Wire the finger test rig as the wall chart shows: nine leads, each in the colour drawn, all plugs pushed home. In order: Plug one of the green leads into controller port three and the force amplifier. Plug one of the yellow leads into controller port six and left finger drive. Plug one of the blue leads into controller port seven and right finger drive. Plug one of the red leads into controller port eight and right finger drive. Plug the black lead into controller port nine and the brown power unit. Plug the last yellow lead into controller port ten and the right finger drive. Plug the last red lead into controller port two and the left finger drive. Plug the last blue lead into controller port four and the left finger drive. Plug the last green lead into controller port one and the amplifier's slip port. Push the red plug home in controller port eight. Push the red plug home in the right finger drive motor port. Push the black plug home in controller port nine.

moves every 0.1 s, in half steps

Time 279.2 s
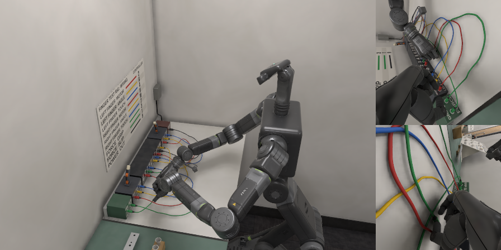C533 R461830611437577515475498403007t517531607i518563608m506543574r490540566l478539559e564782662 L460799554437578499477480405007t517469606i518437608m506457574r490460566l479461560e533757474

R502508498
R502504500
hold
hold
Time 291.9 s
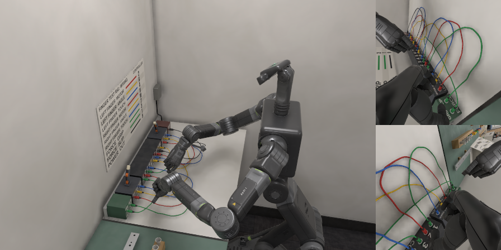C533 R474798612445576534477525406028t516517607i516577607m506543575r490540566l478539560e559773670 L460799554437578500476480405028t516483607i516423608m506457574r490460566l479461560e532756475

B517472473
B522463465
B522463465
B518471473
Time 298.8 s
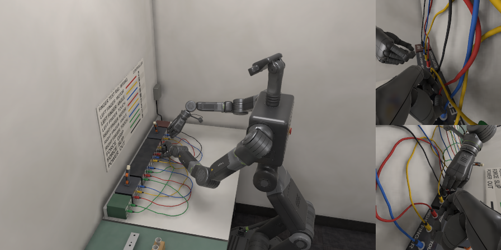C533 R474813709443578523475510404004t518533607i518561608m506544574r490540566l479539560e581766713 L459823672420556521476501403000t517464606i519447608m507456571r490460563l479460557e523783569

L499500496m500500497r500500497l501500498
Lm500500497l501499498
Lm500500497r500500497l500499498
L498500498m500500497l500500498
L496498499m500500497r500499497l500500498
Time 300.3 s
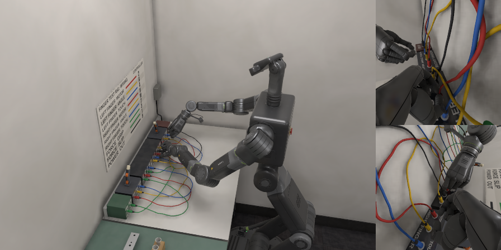C533 R475813708442578523475510404004t518533607i518561608m506544574r490540566l479539560e581767713 L458822673420556521475501403000t519464605i519446607m507455563r490457556l478458551e522781570

R483516460 L499500496t499501501i499495500m500502508r500502509l501502506
R481518460 L508496497t499503501i499493500m499501509r500501506l501502506
R482518472 L516484496t499504502i499493501l500501504
R488516487 L520470495t500504502i500497501m500501503r500500502l500501503
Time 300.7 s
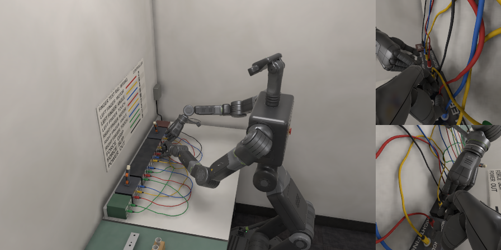C533 R470817701443579523475510404004t518533607i518561608m506544574r490540566l479539560e578769710 L459821672420556521476501403003t517466606i518440607m506456572r490459563l479461558e523783569

R492512499 L523452491502500498500t500502500m500500502l500500502
R492512501 L527446487499500494500t500500499
R490512501 L515460478498500482500r500501501
R490512499 L502478469496500472500t500499500r500501501
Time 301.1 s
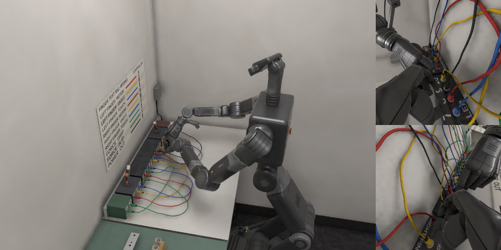C533 R469820702443578523475510404004t518533607i518561608m506544574r490540566l479539560e575769708 L464813670423560521476502403004t517467606i518439608m506457574r490459565l478461559e522783565

R492510499 L491490463493500465500
R494508501 L491494465493502465500
R496504501 L493494475496502472500
L496496482498502482500
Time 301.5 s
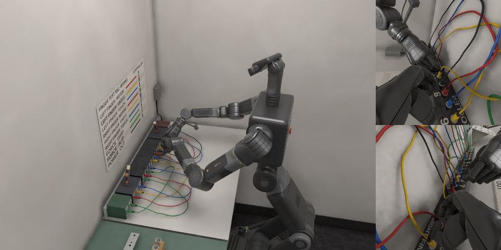C533 R467822702443579523475510404004t518533607i518561608m506544574r490540566l479539560e573769706 L462813664438576519476504403004t517467606i518439608m506456574r490460566l479461560e515777560

R502498498
R502498498
L502498498
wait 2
R502498498
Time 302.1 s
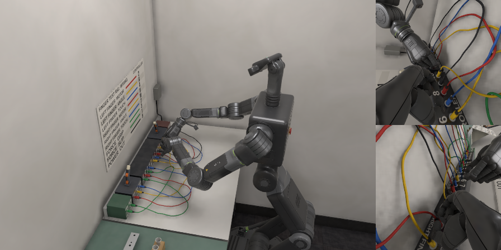C533 R467822702443578523475510404004t518533607i518561608m506544574r490540566l479539560e573769706 L462813663441579518475504403004t517467606i518439608m506456574r490460566l479461560e514776560

R500500498
R500504498
R498506498
R500504498
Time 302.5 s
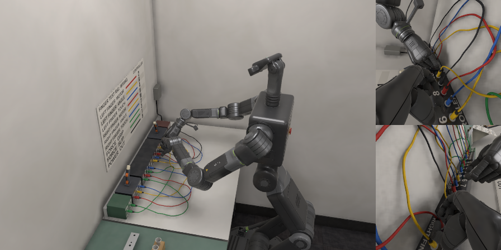C533 R467823702442578523475510404004t518533607i518561608m506544574r490540566l479539560e573770705 L462813663441578518475504403004t517467606i518439608m506456574r490460566l479461560e514776560

R500502498
hold
hold
hold
Rt500505500i501495500
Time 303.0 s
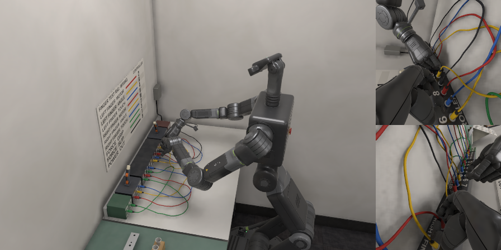C533 R466824702443578523475510404004t518533607i518561608m506544574r490540566l479539560e572770705 L462813663441578518475504403004t517467606i518439608m506456574r490460566l479461560e514776560

hold
Rt500502500i501495500
Rt499498500i500495500
Rt500498499i500499499
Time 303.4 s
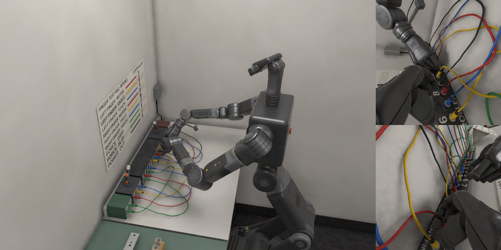C533 R466824702443578523475510404000t518536607i519555608m506543574r490540566l479539560e572770705 L463813663441578518475504403004t517467606i518439608m506456574r490460566l479461560e514776560

Rt500502498i500498498m500500498r500500498l500500498
Rm500500497r500500497l501500497
Ri500498499m500500497r500500497
Rm500500497r500500497l501500497
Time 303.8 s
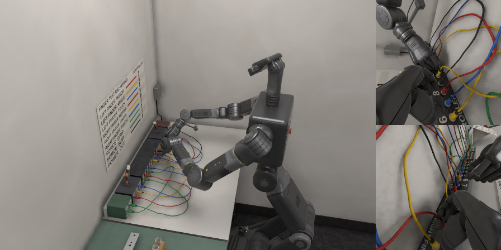C533 R466824702443578523475510404000t518536606i519555607m506544571r490540563l479539557e572770705 L462813663441578518475504403004t517467606i518439608m506456574r490460566l479461560e514776560

Rm500500497r500500497
R500496498m500500497
R498494498m500500497r500501498l500501499
R494492499i500498499l500501499
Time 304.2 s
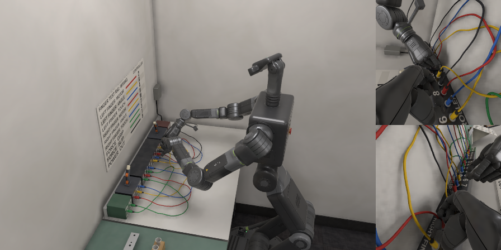C533 R466824702443579523475510404000t518536606i519555607m506544568r491540561l479540555e572770705 L463813663441578518475504403004t517467606i518439608m506456574r490460566l479461560e514776560

R490490499
R486490500t500503499i501497499r499501499l500501499
R486492500t500504499i501496499m500501498r499501498l500501498
R486492502500500502500
